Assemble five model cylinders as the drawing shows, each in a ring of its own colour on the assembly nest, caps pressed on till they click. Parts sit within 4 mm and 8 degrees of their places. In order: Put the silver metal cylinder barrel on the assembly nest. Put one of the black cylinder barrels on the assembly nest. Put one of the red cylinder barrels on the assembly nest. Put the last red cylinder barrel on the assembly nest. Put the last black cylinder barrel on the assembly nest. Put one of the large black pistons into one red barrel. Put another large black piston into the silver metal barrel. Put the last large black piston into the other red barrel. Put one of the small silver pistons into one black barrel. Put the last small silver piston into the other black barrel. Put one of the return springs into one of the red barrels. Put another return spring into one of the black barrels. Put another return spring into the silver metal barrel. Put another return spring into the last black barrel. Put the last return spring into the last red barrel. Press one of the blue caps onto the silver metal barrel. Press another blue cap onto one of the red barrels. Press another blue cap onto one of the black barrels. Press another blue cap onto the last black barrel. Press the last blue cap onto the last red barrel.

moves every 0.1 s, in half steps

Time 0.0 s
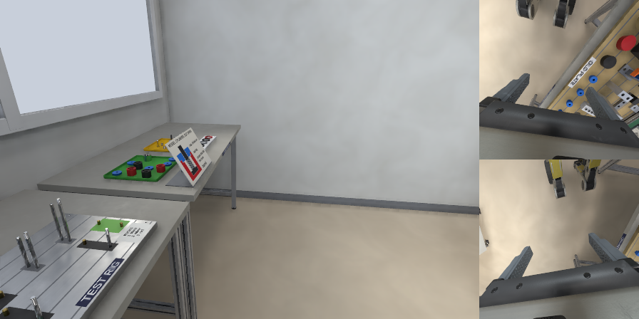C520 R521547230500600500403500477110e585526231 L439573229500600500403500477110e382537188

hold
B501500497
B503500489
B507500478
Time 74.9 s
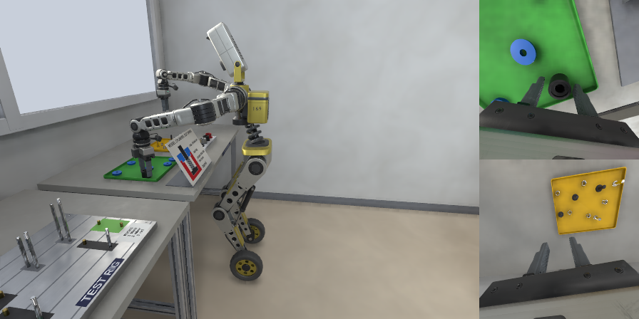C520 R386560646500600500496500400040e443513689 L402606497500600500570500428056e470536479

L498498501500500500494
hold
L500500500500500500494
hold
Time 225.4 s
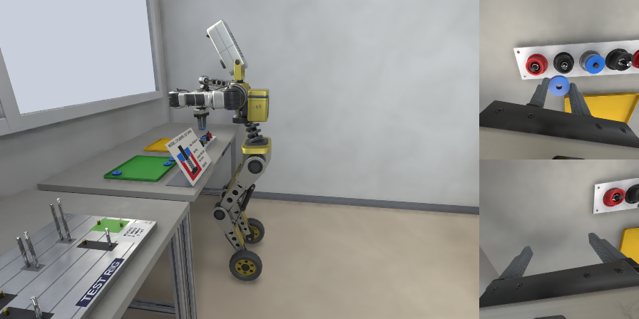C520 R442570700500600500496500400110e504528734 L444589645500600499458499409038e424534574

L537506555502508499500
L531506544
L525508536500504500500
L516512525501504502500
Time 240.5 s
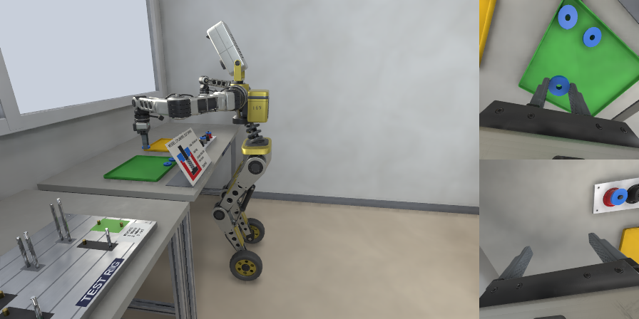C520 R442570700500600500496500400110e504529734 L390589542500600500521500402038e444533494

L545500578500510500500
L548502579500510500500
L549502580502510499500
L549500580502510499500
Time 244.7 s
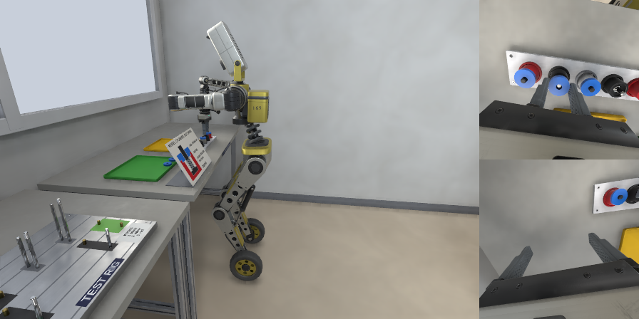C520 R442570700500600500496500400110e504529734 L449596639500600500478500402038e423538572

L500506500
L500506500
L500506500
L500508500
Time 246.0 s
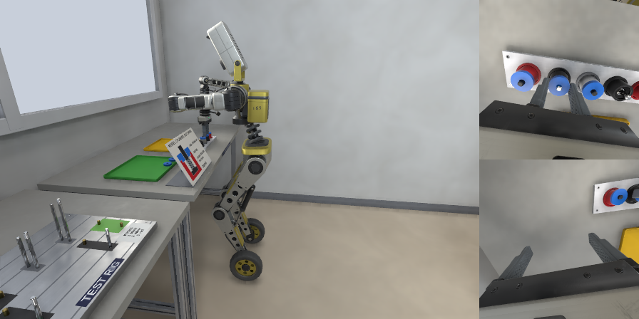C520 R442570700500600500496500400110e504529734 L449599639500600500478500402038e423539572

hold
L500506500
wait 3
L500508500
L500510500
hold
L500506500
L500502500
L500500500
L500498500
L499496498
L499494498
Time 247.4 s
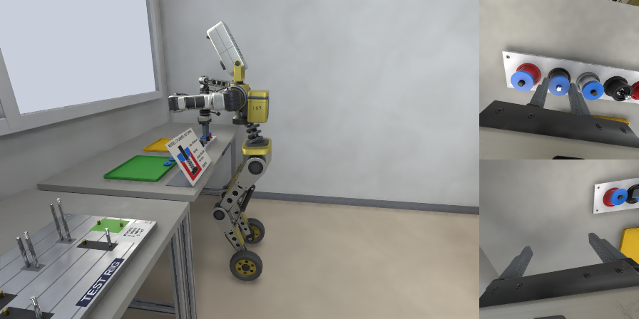C520 R442570700500600500496500400110e504529734 L449599639500600500478500402038e423539572

hold
hold
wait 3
L500502500
hold
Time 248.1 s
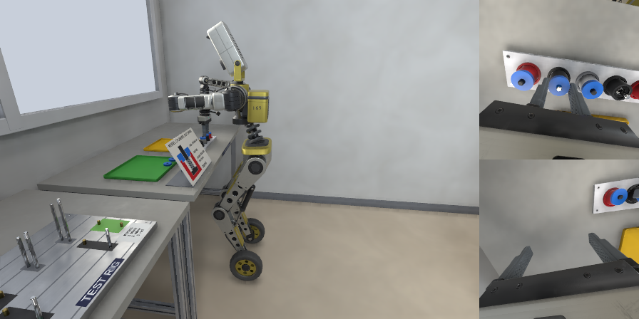C520 R442570700500600500496500400110e504529734 L449598639500600500478500402038e423539572

L500504500
hold
L500504500
hold
L500502500
hold
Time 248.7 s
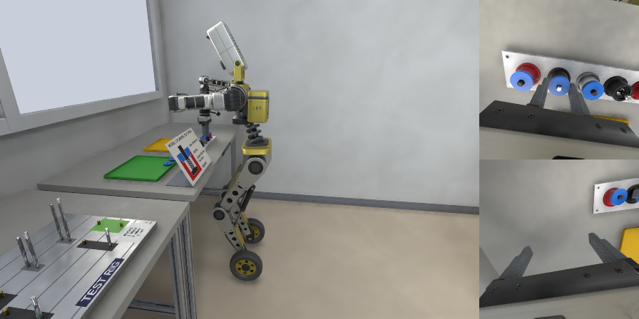C520 R442570700500600500496500400110e504529734 L449599639500600500478500402038e423539572

hold
L500502500500500500516
hold
L500502500
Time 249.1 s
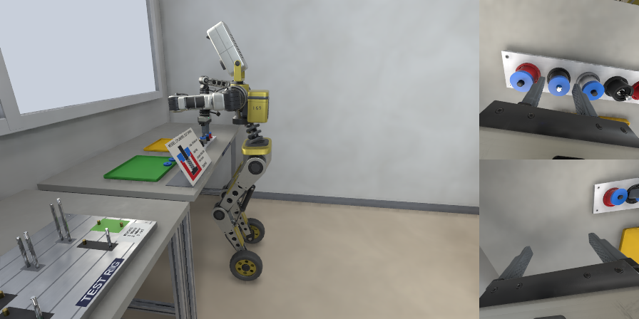C520 R442570700500600500496500400110e504529734 L449599639500600500478500402054e423539572

hold
L500494500
L500482500
L500474500
L502476499
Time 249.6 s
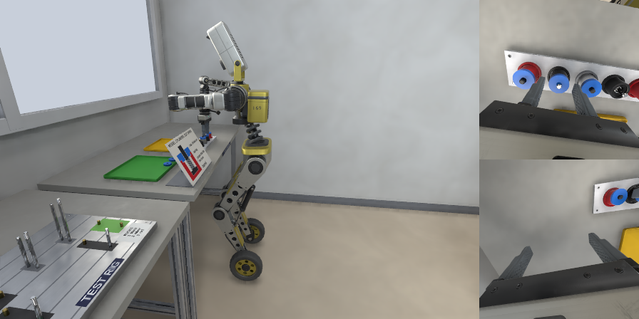C520 R442570700500600500496500400110e504529734 L449596639500600500478500402054e423538572

L500484500
L500492500
hold
hold
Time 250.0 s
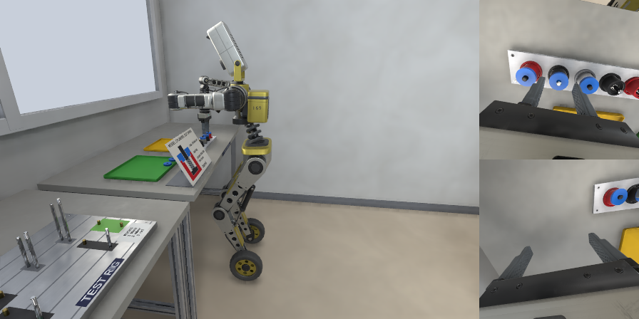C520 R442570700500600500496500400110e504529734 L449594639500600500478500402054e423536572

hold
L494496490
L489492479500498500500
L482490464500494500500
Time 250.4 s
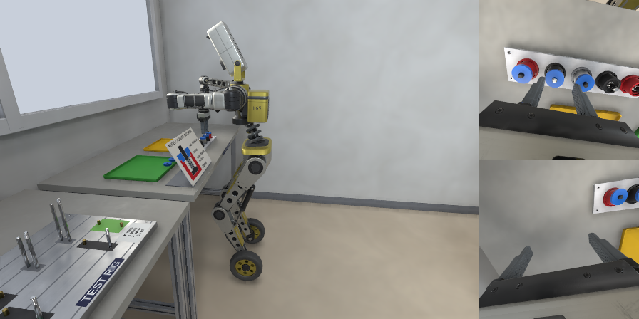C520 R442570700500600500496500400110e504529734 L448593636500600500479500402054e422536569

L477490449500490500500
L470490434500484500500
L463492424500480500493
L460496419500474500500
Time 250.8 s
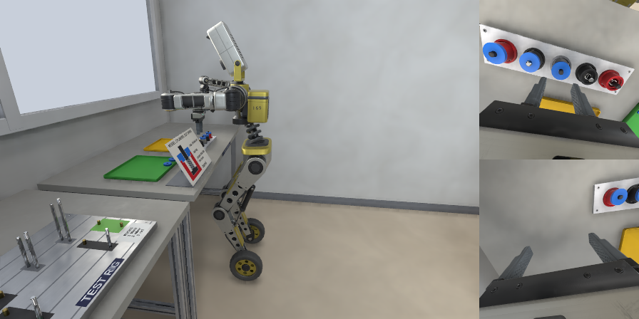C520 R442570700500600500496500400110e504529734 L441591621500600500492500400047e420535554

L459500414500470500500
L459500414499470498500
L459500414499468498500
L458500415498468501500
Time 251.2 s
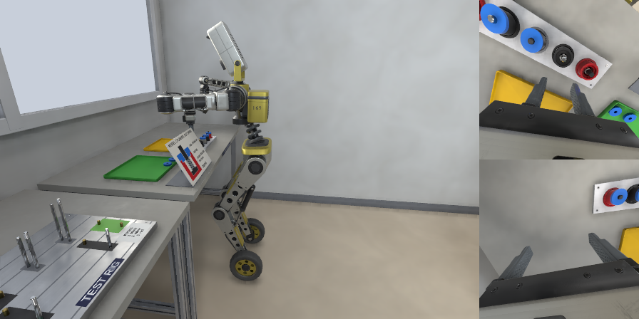C520 R442570700500600500496500400110e504529734 L432591602500600501516501401047e421535533

L457502414498468501500
L457500414500468500500
L459500414500470500500
L461500413497472499500
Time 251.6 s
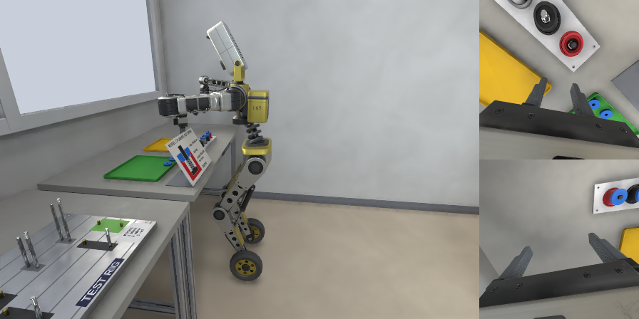C520 R442570700500600500496500400110e504529734 L423591584500600501538501407047e429535514

L464500411497472499500
L468500409500476500500e553490428
L472500408500480500500
L477500408500486500500
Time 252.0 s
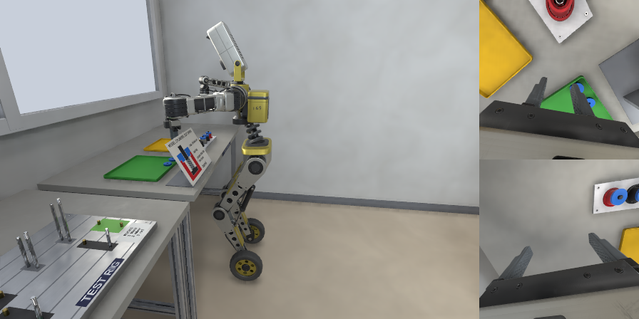C520 R442570700500600500496500400110e504529734 L417591564500600501553500415047e441533498

L483500406498490501500
L488500408498494501500
L492500410
L495506418
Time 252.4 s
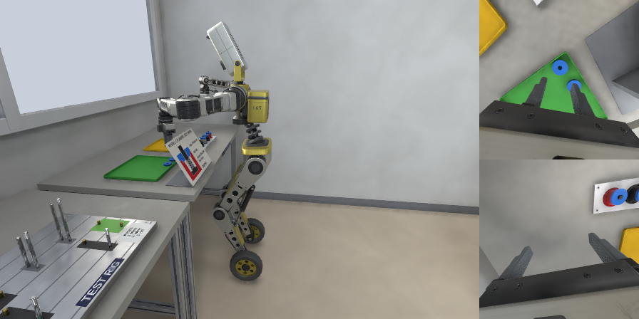C520 R442570700500600500496500400110e504529734 L415591544500600500556500417047e455533486

L496512427
L497518440
L500526455
L500532474
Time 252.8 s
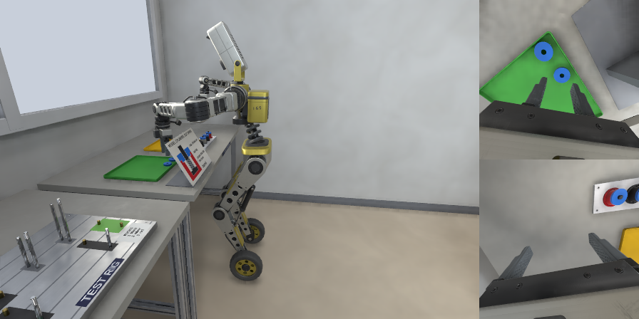C520 R442570700500600500496500400110e504529734 L414596532500600500556500417047e464534481

L500536488
L500532496
L502522499
L500512500
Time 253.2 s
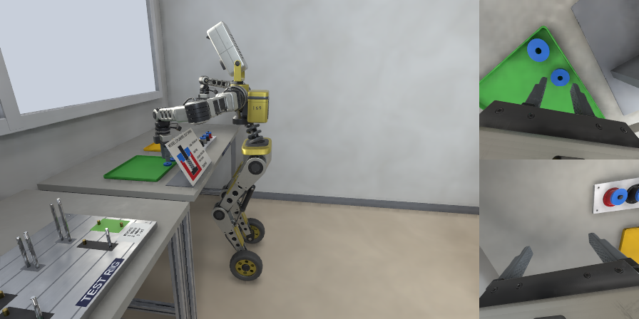C520 R442570700500600500496500400110e504529734 L414602531500600500556500417047e465535481

hold
hold
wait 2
L503506501
L503516501
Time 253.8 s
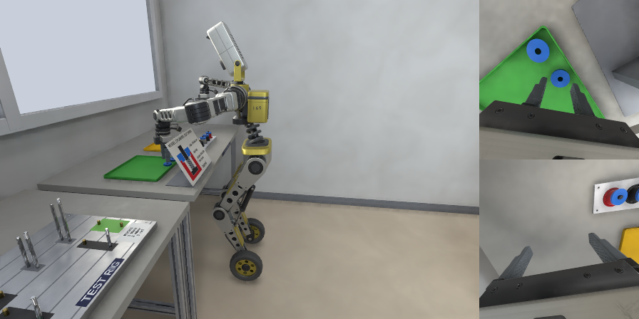C520 R442570700500600500496500400110e504529734 L415603532500600500556500417047e465535481

L502522499
L502522499
L500518500e497498502
L500514500
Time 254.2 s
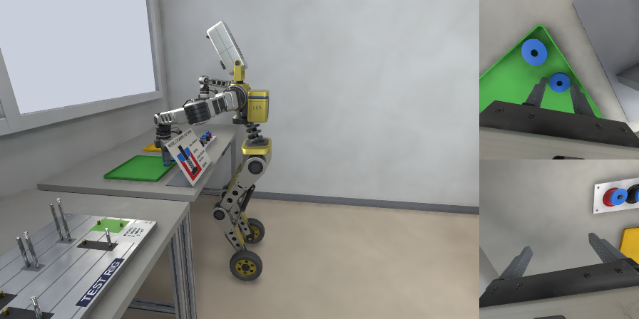C520 R442570700500600500496500400110e504529734 L415607532500600500556500417047e464536481

L500510500
L500504500
hold
L500498500500500500460
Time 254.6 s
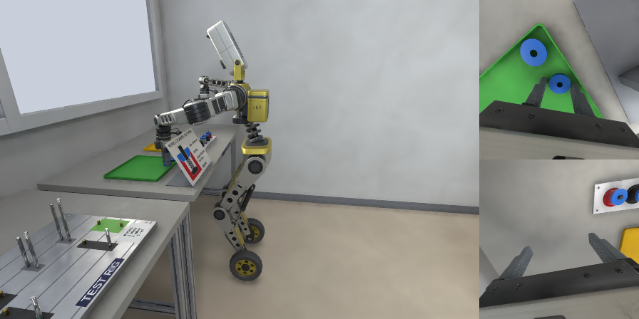C520 R442570700500600500496500400110e504528734 L415608531500600500556500417047e464536482

L500500500500500500460
L500500500500500500460
hold
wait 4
L500488500
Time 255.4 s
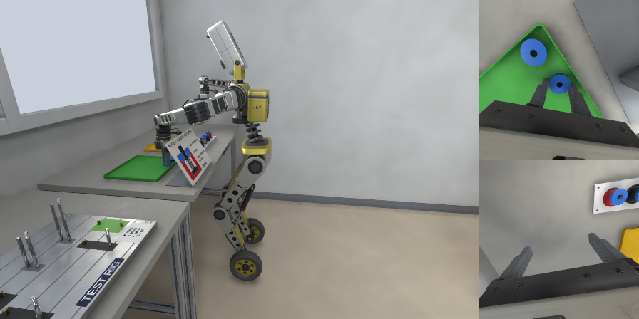C520 R442570700500600500496500400110e504528734 L415608531500600500556500417039e464536482

L500474500
L499456498
L498446501
L501446509
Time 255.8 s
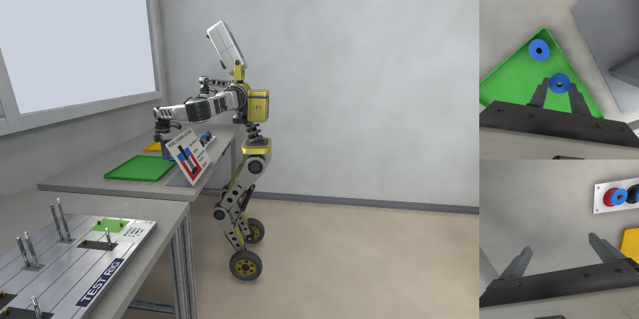C520 R442570700500600500496500400110e504528734 L415598532500600500556500417039e465534481

L503452519
L503460534
L505468552
L508480571500502500500e450492525
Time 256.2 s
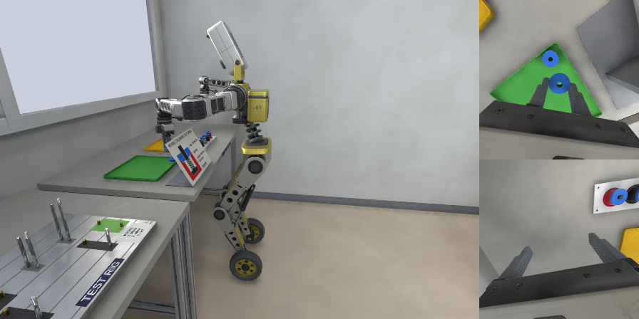C520 R442570700500600500496500400110e504528734 L416590541500600500556500417039e461533483

L507488586500504500500
L509496592502504499500
L513500594502504499500
L520500594500508500500
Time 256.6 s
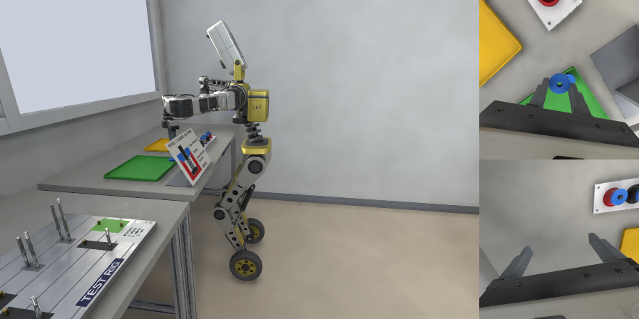C520 R442570700500600500496500400110e504528734 L418589560500600500553500415039e447533492

L527498594500512500500e435496561
L534498590500514500500
L541498586502516499500
L547498581502520499500
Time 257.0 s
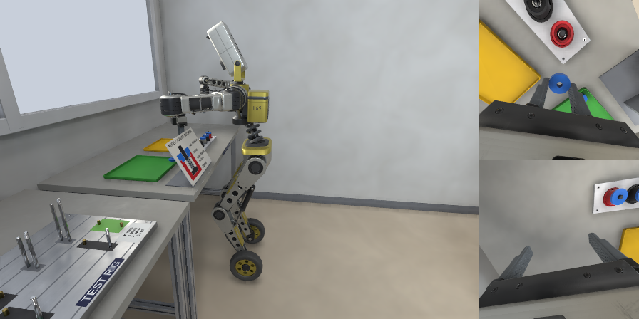C520 R442570700500600500496500400110e504529734 L426589580500600500543500410039e434533506

L552500581500522500500
L552500578501522502500
L549502573502520499500
L543504563502518499500
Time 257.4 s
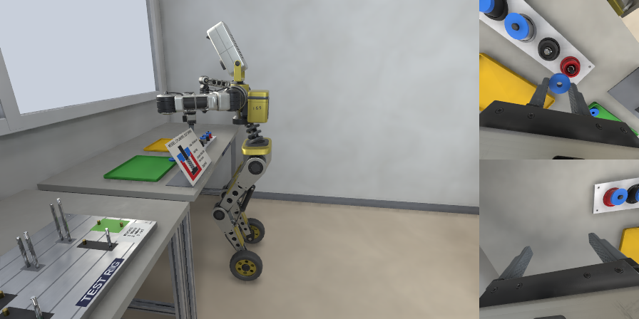C520 R442570700500600500496500400110e504529734 L436589596500600500528500404039e424533523

L537506555500516500500
L531508544500514500500
L525510536502512499500
L515512524
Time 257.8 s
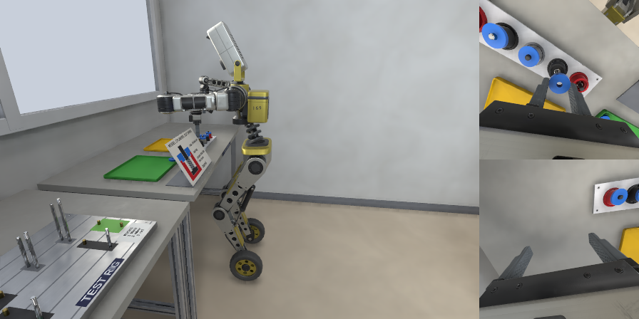C520 R442570700500600500496500400110e504529734 L442591605500600500519500402039e421535535

L509512513500504500500
L504508507
hold
hold
hold
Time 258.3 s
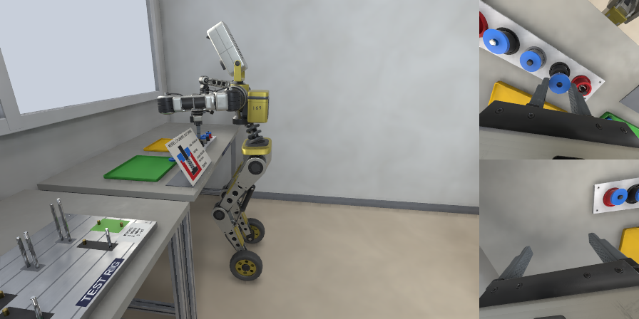C520 R442570700500600500496500400110e504529734 L443592606500600500518500402039e421536538

hold
L500502500
L499506498
L499508498
L500508500
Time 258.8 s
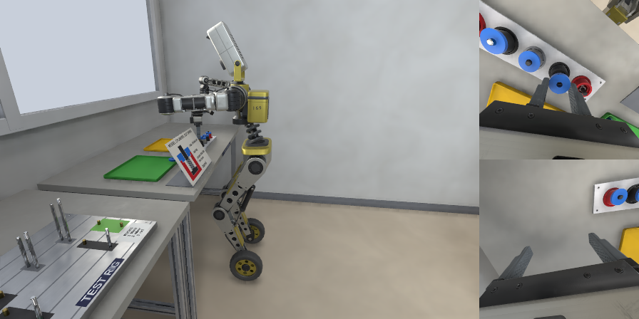C520 R442570700500600500496500400110e504529734 L443593606500600500518500402039e421536538

L500508500
L500506500
L500504500
L500504500
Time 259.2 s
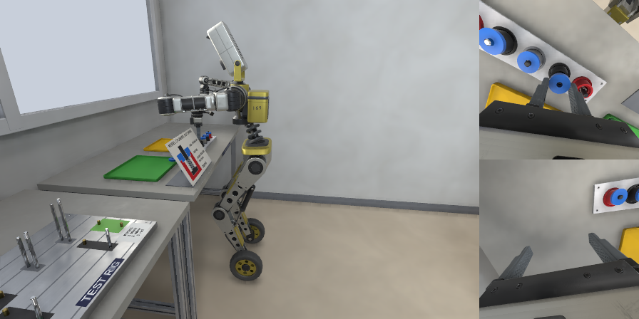C520 R442570700500600500496500400110e504529734 L443595606500600500518500402039e421537538

L500506500
L500506500
L500504500
L500504500
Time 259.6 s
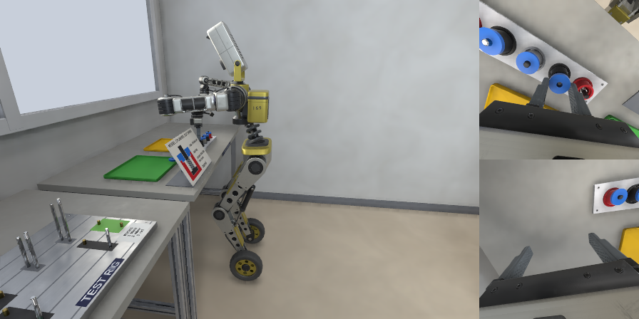C520 R442570700500600500496500400110e504529734 L443596606500600500518500402039e421538538

L500506500
L500506500
L500506500
L500506500
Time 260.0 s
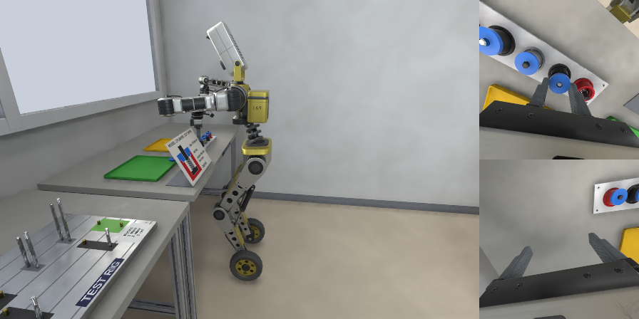C520 R442570700500600500496500400110e504529734 L443597606500600500518500402039e421538538

L500504500
L500504500
L500504500
L500504500
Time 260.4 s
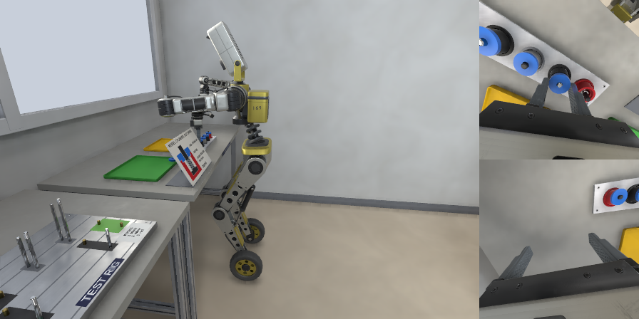C520 R442570700500600500496500400110e504529734 L443598606500600500518500402039e421539538

L500504500
L500504500
L500504500
L500504500
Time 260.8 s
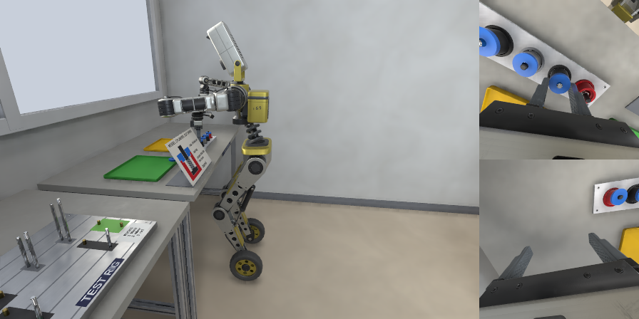C520 R442570700500600500496500400110e504529734 L443599606500600500518500402039e421539538

L500504500
L500506500
hold
L497508499
hold
L500500500
hold
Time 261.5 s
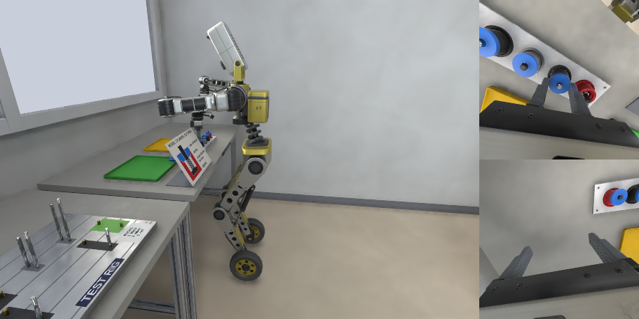C520 R442570700500600500496500400110e504529734 L443599606500600500518500402039e421540538

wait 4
L497502499
hold
L497504499
hold
L497502499
L497498499
L497496499
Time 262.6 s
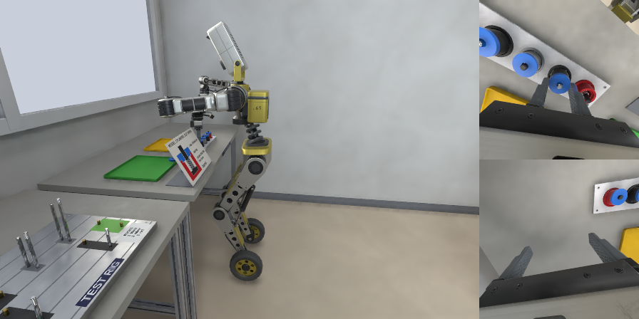C520 R442570700500600500496500400110e504529734 L443599606501600500518500402039e421540538

hold
L499494498
hold
hold
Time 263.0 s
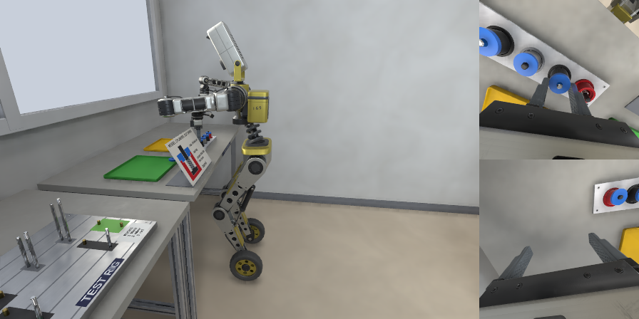C520 R442570700500600500496500400110e504529734 L443598606501600500518500402039e421539538

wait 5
L498502501
L498504501
L499504498
L499504498
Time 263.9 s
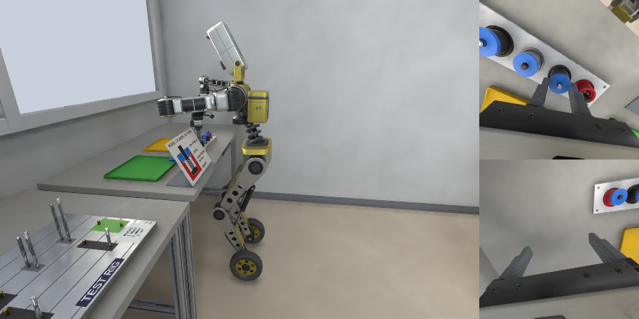C520 R442570700500600500496500400110e504529734 L443598606501600500518500402039e421539538

L497504499
L497504499
L497504499
hold
hold
L500500500500500500500
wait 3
L500500500500500500515
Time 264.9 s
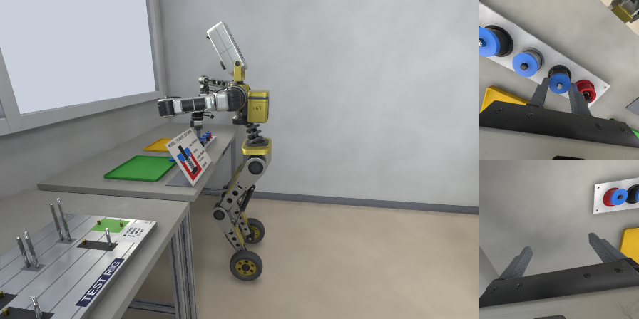C520 R442570700500600500496500400110e504529734 L443599606501600500518500402039e421540538

L500500500500500500513
hold
hold
L500496500
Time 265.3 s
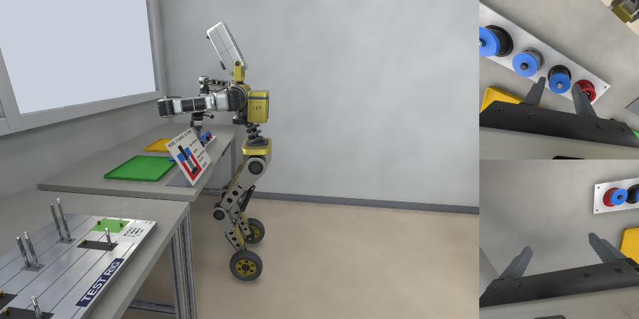C520 R442570700500600500496500400110e504529734 L443599606501600500518500402052e421540538

L499488498
L499480498
L500478500
L500484500
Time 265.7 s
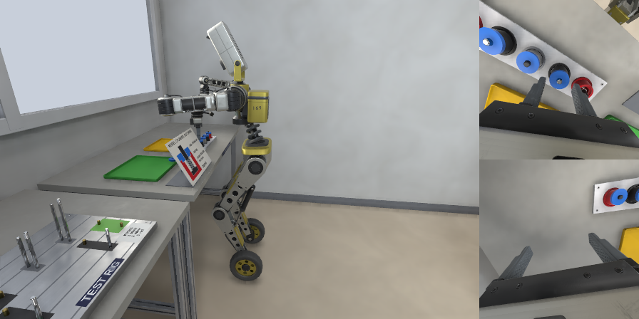C520 R442570700500600500496500400110e504529734 L443595606501600500518500402052e421538537

L500492500
hold
hold
L495496492
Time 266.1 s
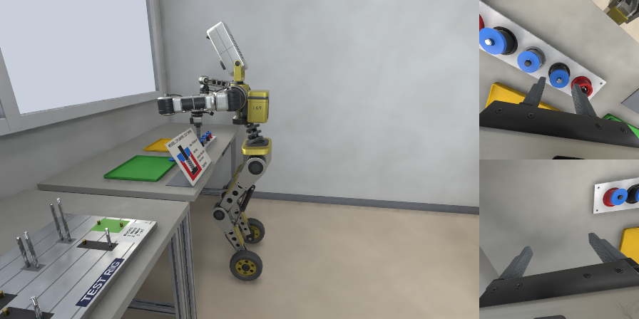C520 R442570700500600500496500400110e504529734 L443594606501600500518500402052e421537537

L489492479501498502500
L480488465501492502500
L474488455500486500500
L468490447499480498500
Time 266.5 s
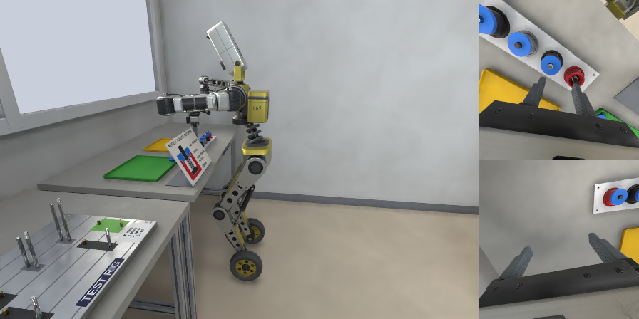C520 R442570700500600500496500400110e504529734 L438592598500600500525500403052e423536529

L466492443500472500493
L468496442498468501500
L470498446498468501500
L471500447500468500500
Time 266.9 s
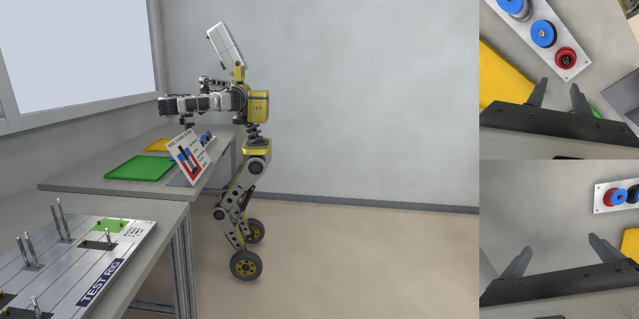C520 R442570700500600500496500400110e504529734 L432591586500600500547500412045e428535515

L468500447500466500500
L468500442500466500500
L467500438500468500500
L467502431500470500500
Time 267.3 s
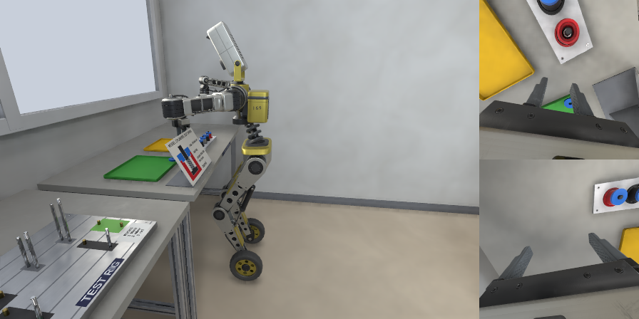C520 R442570700500600500496500400110e504529734 L425591573500600501567501426045e436535503

L468502423498472501500
L471500421498480501500
L475500424500488500500
L478506433500492500500
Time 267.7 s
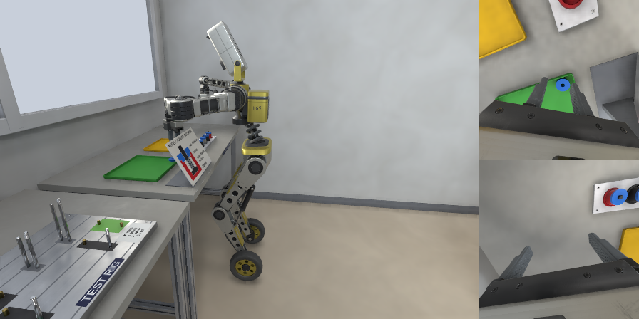C520 R442570700500600500496500400110e504529734 L419591556500600501577501436045e448535491

L482514443e538494471
L489524457497496499500
L493532471
L496538486
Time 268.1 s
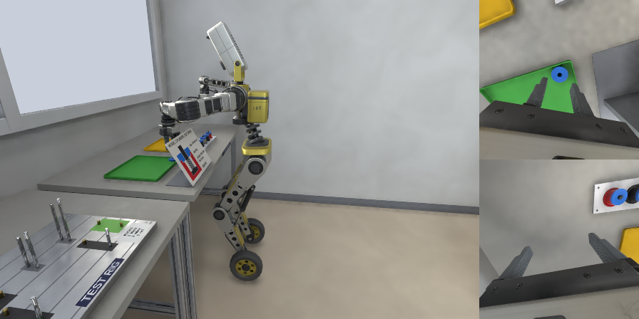C520 R442570700500600500496500400110e504529734 L417597548500600500578500437045e454535487

L497538495
L500530500
L501522502
L500512500
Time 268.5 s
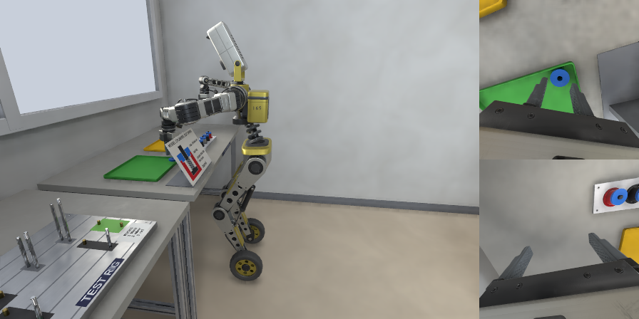C520 R442570700500600500496500400110e504529734 L417603548500600499578500437045e454537487

hold
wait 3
L500502500
L501506502
L501512502
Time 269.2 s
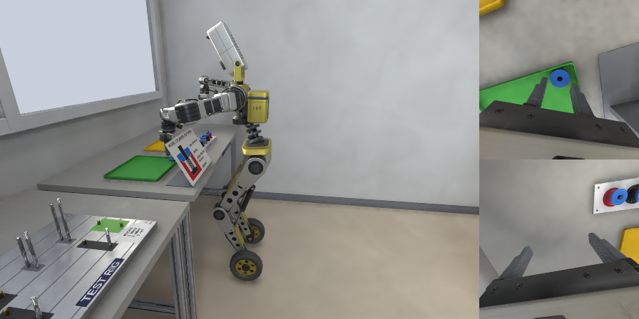C520 R442570700500600500496500400110e504529734 L417603548500600499578500437045e454537487

L501512502
L502512499
L502512499
L499512498
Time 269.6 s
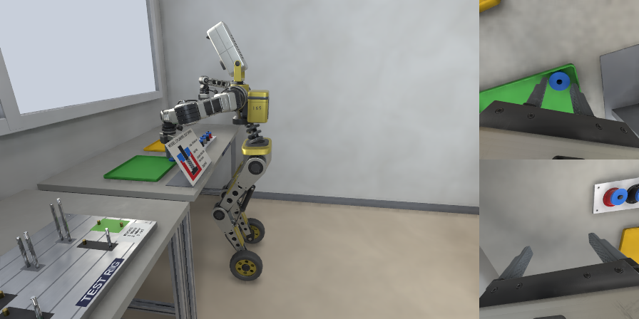C520 R442570700500600500496500400110e504529734 L417606548500600499578500437045e454538487

L498510501
L500510500
hold
hold
